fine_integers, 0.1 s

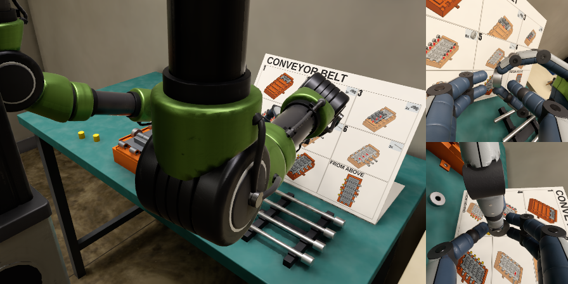R 486 -27 990, 60 70 -39, 50 5 87, 23, tips 0 -20 145, 12 21 146, -12 20 146. L 474 -2 994, 72 -63 -30, -50 -76 41, 28, tips 0 23 145, 12 -22 146, -12 -22 147. Base. Camera -155 -415 1379, 65 57 -50, 66 -75 0
48583,-2706,99049,12419,21280,16121,2314,0,-1991,14477,1151,2053,14616,-1151,2015,14615,47393,-202,99383,20897,-2912,12947,2798,0,2320,14529,1152,-2204,14648,-1151,-2171,14695,0,0,0

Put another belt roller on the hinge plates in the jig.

48545,-2725,99078,12414,21276,16126,825,0,-741,14042,1152,1090,14321,-1152,947,14245,47584,-496,99249,20894,-2935,12969,2768,0,2347,14536,1151,-2234,14723,-1152,-2159,14700,3,17,0
